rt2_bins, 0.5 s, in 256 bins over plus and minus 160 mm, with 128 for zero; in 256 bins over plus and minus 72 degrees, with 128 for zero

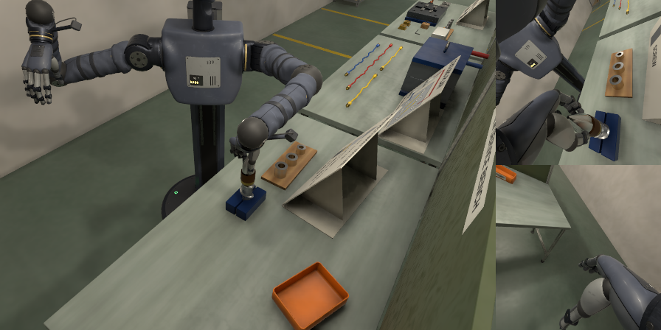R 319 -446 286, 0 0 -100, 100 0 0, 96, tips 15 -12 123, 21 106 124, 4 106 125, -13 107 122, -28 104 102. L 532 151 176, -1 0 -100, 100 8 -1, 33, tips 15 -22 124, 24 -69 126, 6 -69 126, -10 -41 65, -21 -39 59. Base. Camera 1279 80 838, -75 7 -66, 5 100 5

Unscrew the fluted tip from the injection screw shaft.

0 128 128 128 128 128 128 0 128 128 128 128 128 128 128 128 128 128 128 128 128 128 128 128 128 128 128 128 168 217 129 111 124 127 138 125 127 135 125 128 128 124 128 127 126 128 128 128
